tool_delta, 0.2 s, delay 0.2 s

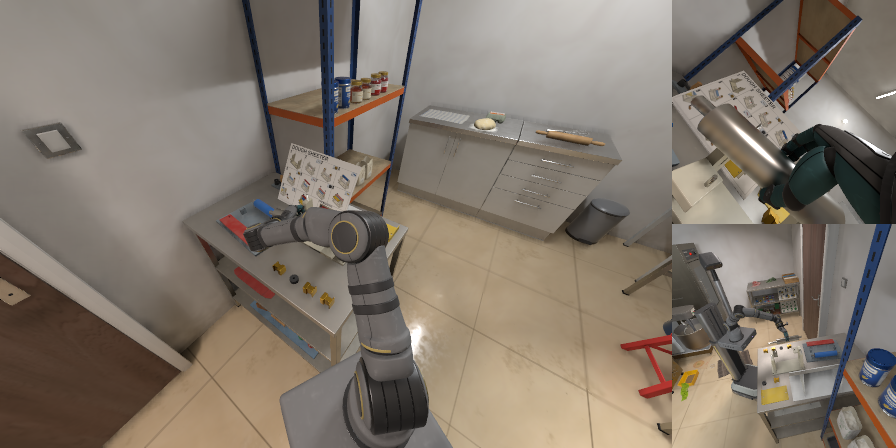R -135 521 600, 24 82 51, 35 -57 75, 37, tips 13 12 105, 18 62 105, 3 62 105. Base. Head -26 42. Camera 721, 0 67 74, 100 0 0

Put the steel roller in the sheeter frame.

R460565526501492512485t503537487i499480494m501489497 B500500500
